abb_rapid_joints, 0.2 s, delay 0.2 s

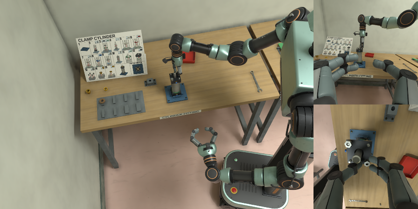R joints 37 5 62 4 -100 60, 605 -278 1044, 0 0 -100, 46 -89 0, 15, tips 0 -17 146, 12 15 147, -12 15 146. L joints -11 11 84 114 -73 -20, 422 94 1080, 37 -92 11, -93 -37 0, 29, tips 0 24 129, 12 -23 131, -12 -23 131. Torso joints 943. Base. Camera 395 754 2317, 19 -52 -84, -97 -21 -9
T_ROB_R: MoveAbsJ [37.2,4.6,62.5,3.5,-99.8,60.4], vmax, fine, tool0;
T_ROB_R: g_MoveTo 15.0;
T_ROB_R: Set_thumb [0.0,-16.7,146.0];
T_ROB_R: Set_index [11.5,15.4,146.5];
T_ROB_R: Set_middle [-11.5,15.4,146.2];
T_ROB_L: MoveAbsJ [-10.8,10.9,83.6,113.5,-72.5,-20.1], vmax, fine, tool0;
T_ROB_L: g_MoveTo 29.3;
T_ROB_L: Set_thumb [0.0,23.5,129.2];
T_ROB_L: Set_index [11.5,-23.0,130.6];
T_ROB_L: Set_middle [-11.5,-22.7,130.5];
Set_torso [942.8];
Set_base [0.0,0.0,0.0];

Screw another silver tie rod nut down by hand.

T_ROB_R: MoveAbsJ [36.5,4.7,63.4,3.6,-100.0,18.2], vmax, fine, tool0;
T_ROB_R: g_MoveTo 14.4;
T_ROB_R: Set_thumb [0.0,-15.7,145.0];
T_ROB_R: Set_index [11.5,15.3,146.5];
T_ROB_R: Set_middle [-11.5,15.5,146.2];
T_ROB_L: g_MoveTo 29.0;
T_ROB_L: Set_thumb [0.0,23.6,129.2];
T_ROB_L: Set_index [11.5,-22.4,130.8];
T_ROB_L: Set_middle [-11.5,-22.6,130.1];
Set_base [-0.1,0.0,0.0];
